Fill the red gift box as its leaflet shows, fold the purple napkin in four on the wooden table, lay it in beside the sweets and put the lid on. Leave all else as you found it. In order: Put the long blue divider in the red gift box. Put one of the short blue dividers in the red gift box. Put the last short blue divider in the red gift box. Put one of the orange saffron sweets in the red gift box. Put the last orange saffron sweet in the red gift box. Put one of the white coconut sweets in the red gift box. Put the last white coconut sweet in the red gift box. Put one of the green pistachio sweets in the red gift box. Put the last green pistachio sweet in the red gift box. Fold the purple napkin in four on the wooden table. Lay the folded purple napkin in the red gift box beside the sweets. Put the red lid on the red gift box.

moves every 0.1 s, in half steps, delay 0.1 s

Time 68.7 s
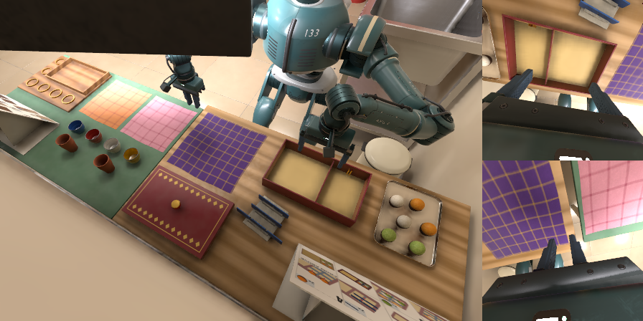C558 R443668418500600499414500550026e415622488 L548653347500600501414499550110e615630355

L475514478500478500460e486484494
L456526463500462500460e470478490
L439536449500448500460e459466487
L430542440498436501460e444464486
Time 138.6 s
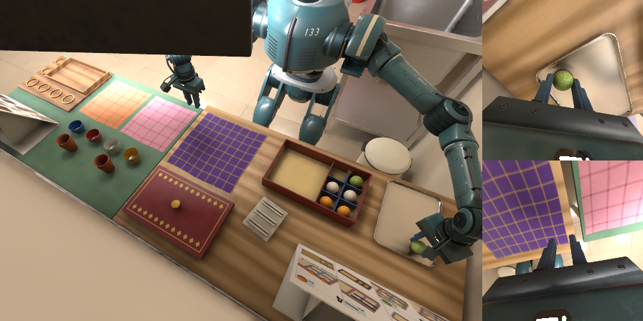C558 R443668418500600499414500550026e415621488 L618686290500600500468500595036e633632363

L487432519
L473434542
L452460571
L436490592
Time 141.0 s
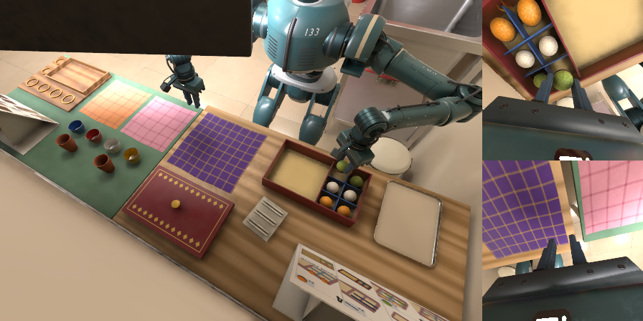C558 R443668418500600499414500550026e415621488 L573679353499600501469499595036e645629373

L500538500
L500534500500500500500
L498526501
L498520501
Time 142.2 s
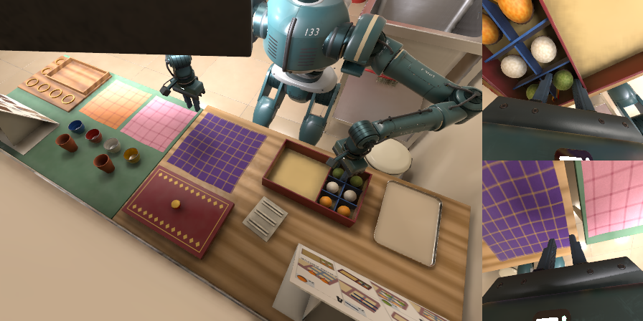C558 R444670410500600499414500550026e415622480 L573688353499600501469498595040e645631373

R507516391500498500500 L502448499
R509518383 L497436503500498500486
R510520378e534502392 L470438519500494500500
R507520377 L439452541500488500500
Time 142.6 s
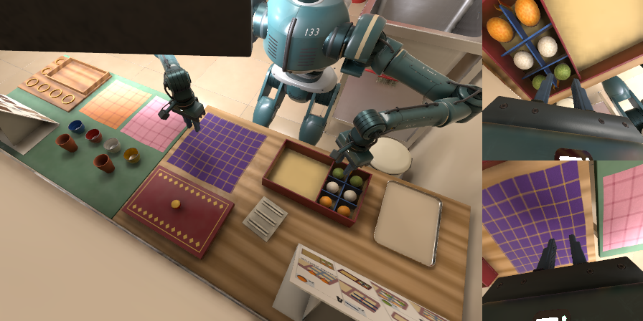C558 R446673386500600500413500549026e421624457 L571676354498600501467499594027e644629372

R507520377500498500500 L415476559500482500500
R509524383 L402496569500478500500
R506546408 L395506573500478500500e382532441
R503566441 L393508576500478500500e371506447
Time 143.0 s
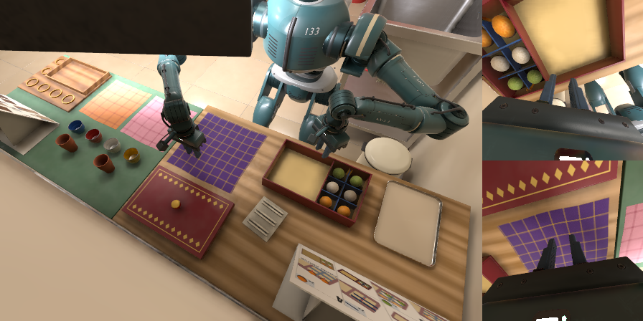C558 R448680362501600501413500549026e433626436 L551673368499600501454499589026e624636359

R500564471 L391506576500478500500e370494455
R499546490498498501500 L393506574500478500500e365482467
R498526499 L395508573500478500500e361490483
L395506575501476502500e365478494
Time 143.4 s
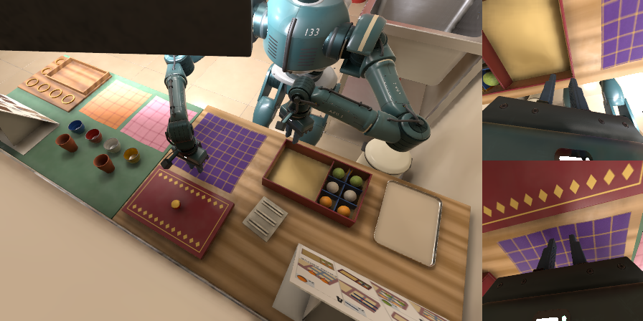C558 R448690358501600500412500548026e437631432 L528675384500600500440500580026e594633352

L393506576501476502500e363482510
L395506573501478502500e369492522
L393508574501478502500
L393508574501478502500
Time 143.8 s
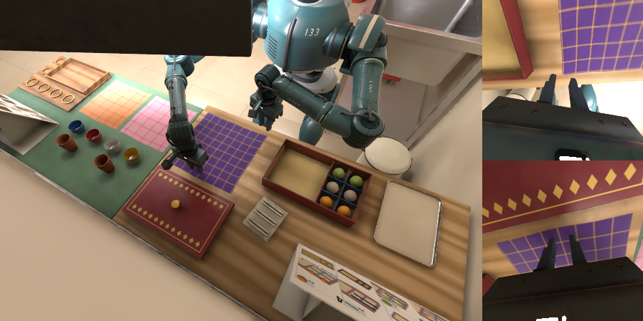C558 R448690358500600500412500548026e437631433 L505676399500600500428500569026e565631356

L393506574501478502500
L398512570501476502500
L417536558501476502500
L441558541501478502500
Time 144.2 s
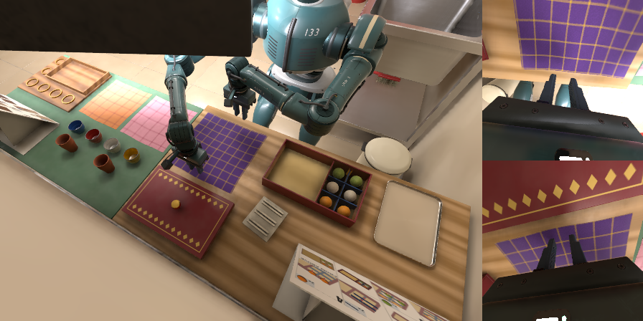C558 R448690358501600500412500548026e437631433 L484680414501600500417501556026e543632369

L468562518501484502500
L489550503501490502500
L499528498501494502500
L501510498
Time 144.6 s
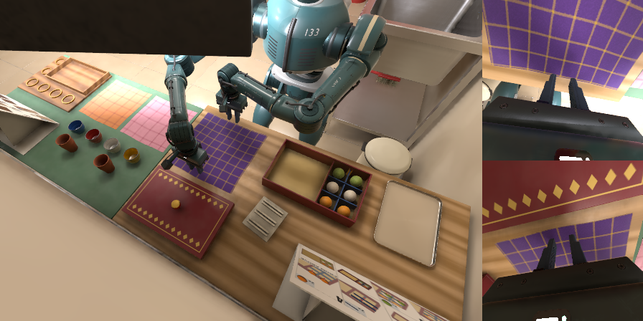C558 R448690358500600500412500548026e437631433 L480690417500600500412501548026e540638372

hold
hold
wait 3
R502508499 L499508498
R501520496 L498520494
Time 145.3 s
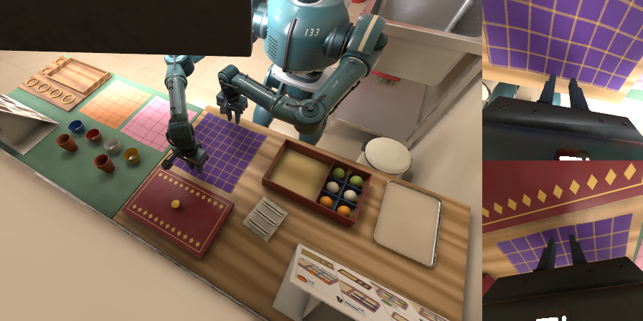C558 R448691358501600500412500548026e437631433 L480691416500600500412500548026e541638372

R502528493 L497528490
R502530491 L497530490
R500526494 L498524494
R499516498 L499514498
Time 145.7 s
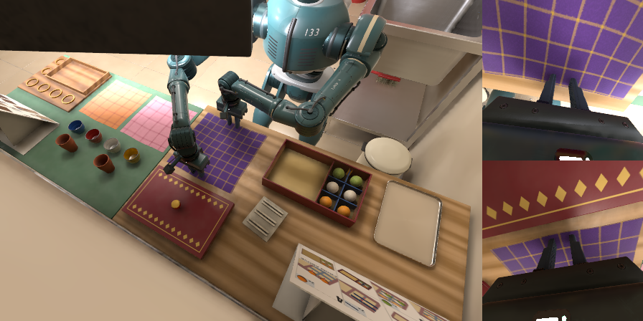C558 R449695357500600500412500548026e439634431 L480696415500600500412500548026e541641372

R500514500 L499510498
R500512500
R500510500
L499508498
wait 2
R498510501500500500494 L498508499500500500494
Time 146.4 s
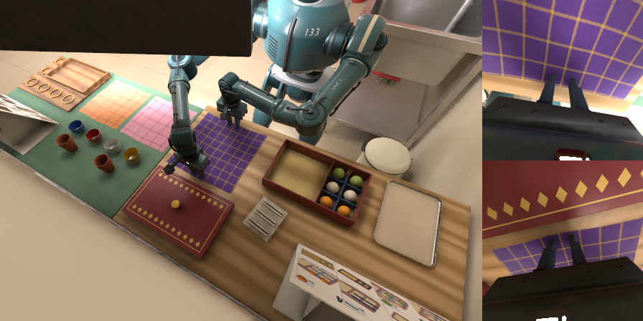C558 R449695357500600500412500548026e439634431 L480696415500600500412500548026e542641372

R496510501500500500490 L498508499500500500490
L498508501499500498500
R497510503502500499495 L496508501499500498496
R495510504 L496508501
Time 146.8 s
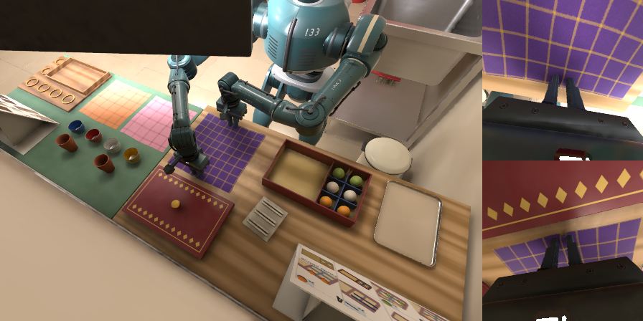C558 R448695357500600499412501548012e438634431 L479696415500600500412500548012e541641373

R495510504502500499497 L496508501500500500496
R493510504
R493510504501502502497 L496508501500500500497
R493510504
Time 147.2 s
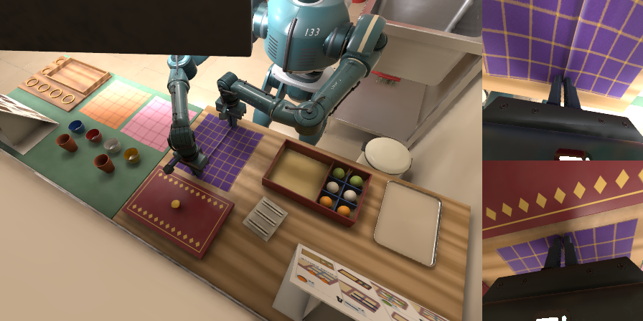C558 R448695357500600499412500548003e438634432 L479696415500600500413500548002e541641373

R495510504502500499500 L497508503
R493510504 L495508504
R493510504
L497508503
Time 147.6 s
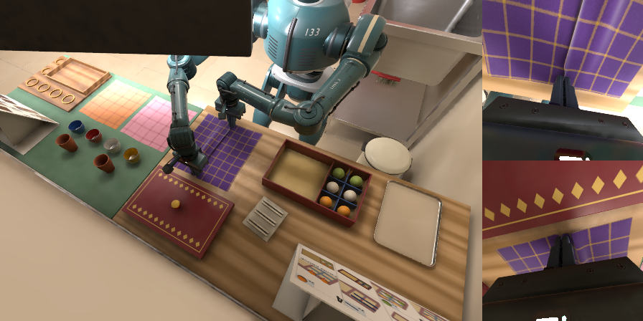C558 R447695357500600499412501548002e438634432 L478696415500600500412500548002e540641373

R495508504 L499506502
hold
R495506504 L499504502
hold
hold
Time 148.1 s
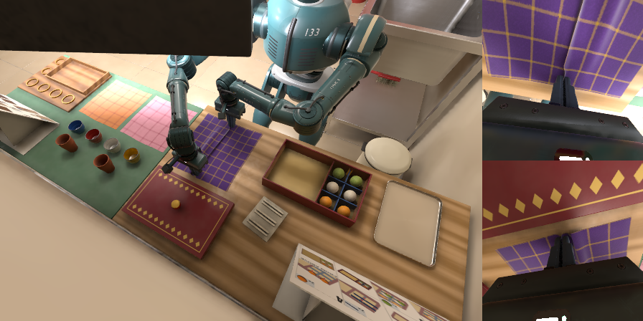C558 R447695357500600500412501548002e438634432 L478696416500600500412500548002e540641374

hold
R489488505503500503500 L492486507503500503500
R480468510505500509500 L483466511504500507500
R471442515506500513495 L474442518505500511500
R466426519508500514500 L467424522508500514500
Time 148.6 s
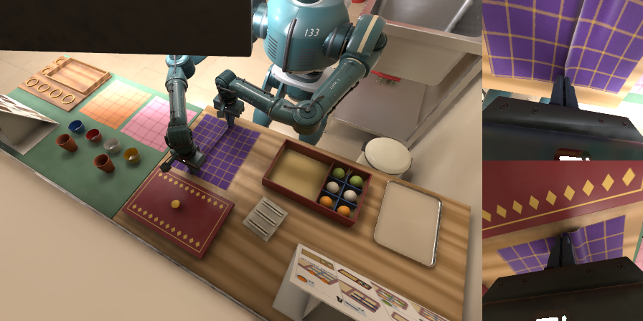C558 R444691359496600502412496548002e436630433 L475691417496600502412496548002e539639374

R462416520509500516500 L463416524509500516500
R462416520509500516500e494446502 L463416524509500516500e489464503
R461416522509500516500 L463418524509500516500
R462418520509500516500 L465420523511500516500
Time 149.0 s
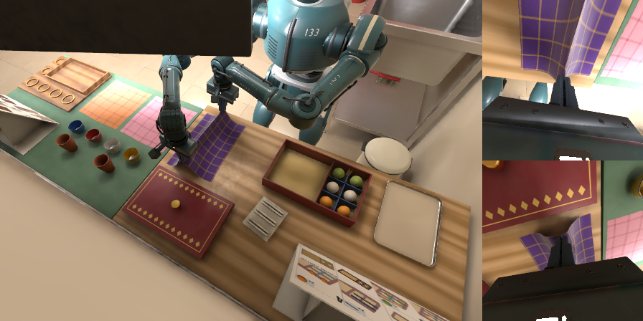C558 R436673363485599508413483547001e435620434 L468673422485598508414483547002e536631375

R476436511 L477436515
R498458499502500501500 L497456503
R526486484498500494500 L525488486496500495500
R550510471493500490500 L550514472492500488500
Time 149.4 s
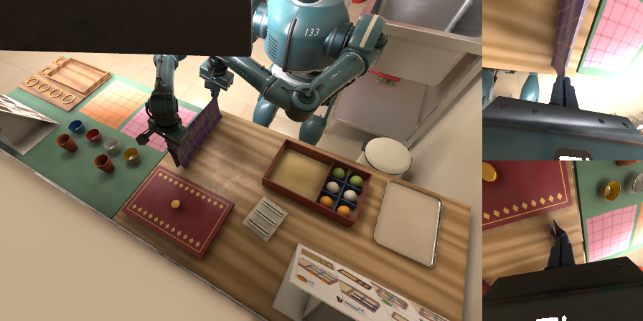C558 R433662365480597511414477547001e436615433 L465661423480597511415477547002e535628375

R559530466492500486500 L557530468494500485500
R557540466492500488500 L555540469494500487500
R553548468493500490500 L555548469495500489500
R553554469496500493500e524520476 L555554469495500491500
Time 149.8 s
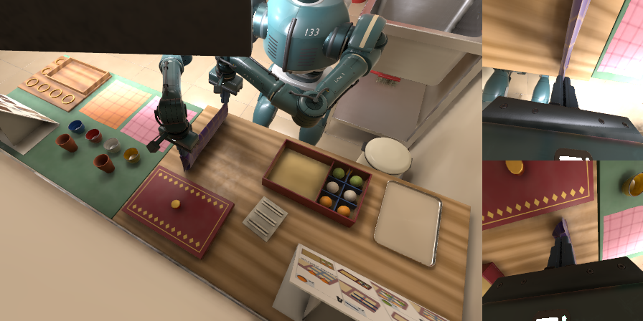C558 R445668358489599506413488547001e440621428 L476668417489599506413487548002e542631369

R553556469496500495500e528522475 L555556469498500492500e525516484
R555556467496500495500 L555556469498500492500
R553556469496500493500 L555556469498500494500
R553556469494500493500 L555558469496500495500
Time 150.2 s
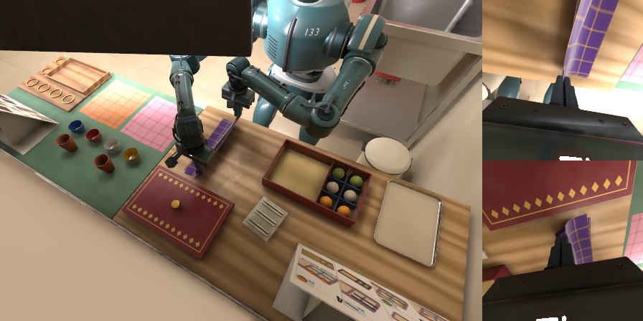C558 R457680352494600504412493548001e447626423 L488680410494600503412493548002e552637363

R553556469494500493500 L555556469496500493500
R553554469496500495500 L554554471498500492500
R544544472496500495500 L544546474498500494500
R534534480497500497514 L534534481497500497512
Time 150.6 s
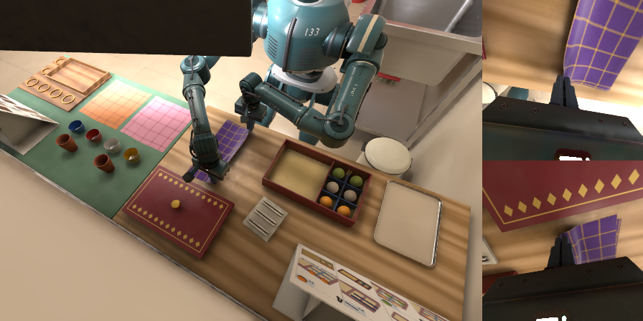C558 R468692345499600501412498548001e456633418 L500692404498600501412498548002e562642359

R519518488498500499513 L522516489499500496500
R513504494 L512504492499500498500
R512494492 L512496490
R518490490 L516490491
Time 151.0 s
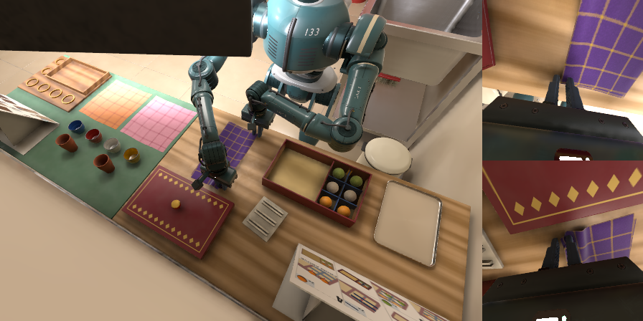C558 R472695343500600500412500548014e459634417 L504695402500600500412500548014e566643358

R518482490 L518480490
R512468492 L514468492
R507448496 L507448496
R502434499e494464500 L502434499
